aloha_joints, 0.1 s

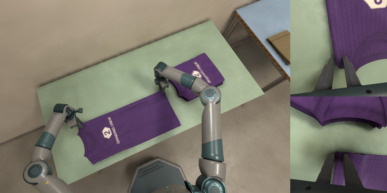R joints 94 34 -111 67 -75 83 -60, 699 -314 24, -17 -1 -99, -99 -1 17, 24. L joints 95 35 -112 69 -74 82 -59, 694 317 25, -17 0 -99, -99 -1 17, 24. Torso joints 636. Base. Camera 298 -48 1234, 32 -10 -94, -40 -92 -3
[1.656, 0.610, -1.947, 1.200, -1.296, 1.434, -1.030, 0.19, 1.644, 0.591, -1.934, 1.170, -1.303, 1.448, -1.051, 0.19, 0.636, 0.000, 0.000, 0.000]

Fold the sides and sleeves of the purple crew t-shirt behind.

[1.662, 0.608, -1.944, 1.199, -1.303, 1.425, -1.028, 0.27, 1.650, 0.589, -1.930, 1.166, -1.310, 1.441, -1.052, 0.27, 0.636, 0.000, 0.000, 0.000]
